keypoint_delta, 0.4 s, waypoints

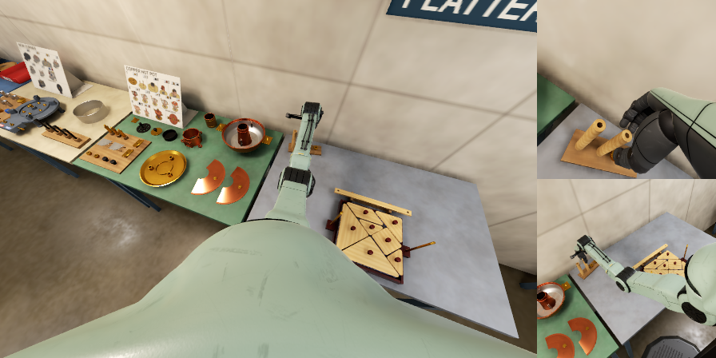R 204 701 745, 0 100 0, 38 0 92, 38, tips 19 27 148, 31 84 150, 8 85 150, -13 49 80. Base. Camera 1654, 0 84 53, 100 0 0

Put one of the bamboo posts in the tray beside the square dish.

R500506500502501504499500496t500502500i500498500m500498500r500500500 B500500500
